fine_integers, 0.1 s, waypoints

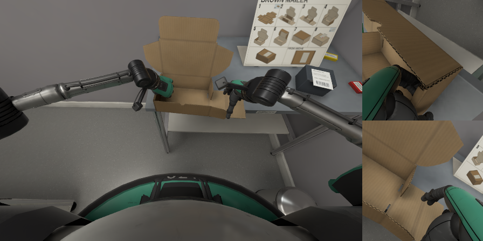R 406 -180 96, 0 8 -100, 99 -13 -1, 96, tips 15 -11 123, 24 102 125, 6 103 125, -10 40 66, -22 39 60. L 520 96 30, 60 31 -74, 4 91 41, 18, tips 13 -24 123, 24 -59 125, 6 -56 125, -10 -41 62, -22 -40 56. Base. Head 0 57. Camera 88 -1 513, 50 0 -87, 0 -100 0
40594,-17951,9592,-23171,-20281,-914,9600,1537,-1057,12342,2398,10247,12525,635,10327,12549,-1009,4040,6581,-2166,3873,5962,52023,9582,3047,2294,24542,5143,1827,1308,-2405,12324,2377,-5872,12529,639,-5593,12499,-956,-4114,6216,-2166,-4020,5617,0,0,0,14,9985

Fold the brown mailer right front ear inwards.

41175,-17713,7760,-23189,-20353,-844,7515,1537,343,12442,2398,8947,12525,635,9227,12549,-1011,4042,6576,-2211,3795,5907,52212,9775,2609,2213,24352,5201,168,1593,-2951,12322,2349,-5436,12481,640,-5353,12388,-960,-4124,6208,-2145,-4020,5604,7,-6,-5,5,9940
